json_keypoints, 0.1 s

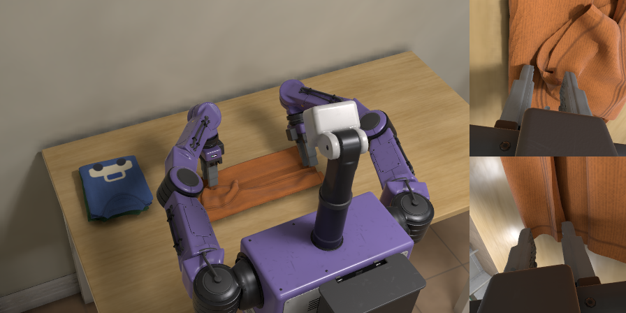R 526 -280 39, -65 0 -76, 76 0 -65, 30. L 590 22 37, -20 0 -98, -98 1 20, 31. Base. Camera -642 590 1466, 63 -33 -70, -44 -90 3
{"right": {"points": [604.1, -280.7, 130.4, 506.8, -280.4, 55.8, 544.9, -280.5, 23.0]}, "left": {"points": [614.2, 22.1, 154.4, 564.8, 22.6, 42.1, 614.4, 22.2, 31.8]}, "base": [0.0, 0.0, 0.000]}

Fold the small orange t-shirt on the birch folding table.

{"right": {"points": [601.6, -281.0, 151.0, 513.4, -280.6, 65.5, 557.0, -280.7, 36.6]}, "left": {"points": [616.4, 22.5, 165.8, 573.3, 22.7, 50.8, 624.9, 22.3, 43.3]}}
